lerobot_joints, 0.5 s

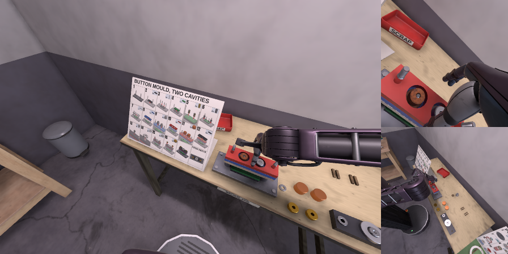R joints 111 31 -120 127 -125 71 -74, 461 -53 149, 0 -1 -100, 100 -1 0, 74, tips 13 -3 105, 19 84 106, 5 84 105, -8 34 55, -18 33 50. Torso joints 676. Base. Camera 124 34 558, 63 29 -72, 43 -90 0
{"j1.pos": 111.5, "j2.pos": 31.3, "j3.pos": -119.7, "j4.pos": 126.6, "j5.pos": -125.1, "j6.pos": 70.6, "j7.pos": -74.5, "grip.pos": 92, "thumb_x.pos": 12.8, "thumb_y.pos": -3.2, "thumb_z.pos": 105.3, "index_x.pos": 19.5, "index_y.pos": 83.7, "index_z.pos": 106.0, "middle_x.pos": 5.4, "middle_y.pos": 83.7, "middle_z.pos": 105.4, "ring_x.pos": -8.0, "ring_y.pos": 34.3, "ring_z.pos": 55.4, "little_x.pos": -18.2, "little_y.pos": 32.6, "little_z.pos": 50.1, "t1.pos": 676.1, "forward.pos": 0.0, "left.pos": 0.0, "turn_left.pos": 0.0}

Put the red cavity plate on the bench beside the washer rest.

{"j1.pos": 107.5, "j2.pos": 29.9, "j3.pos": -122.0, "j4.pos": 126.1, "j5.pos": -130.7, "j6.pos": 70.1, "j7.pos": -71.0, "grip.pos": 69, "thumb_x.pos": 12.8, "thumb_y.pos": 5.5, "thumb_z.pos": 105.9, "index_x.pos": 19.6, "index_y.pos": 80.6, "index_z.pos": 106.6, "middle_x.pos": 5.4, "middle_y.pos": 78.6, "middle_z.pos": 105.4, "ring_x.pos": -8.0, "ring_y.pos": 33.8, "ring_z.pos": 54.4, "little_x.pos": -17.2, "little_y.pos": 32.6, "little_z.pos": 48.6, "t1.pos": 678.0, "forward.pos": -0.2, "left.pos": -0.1, "turn_left.pos": 0.0}
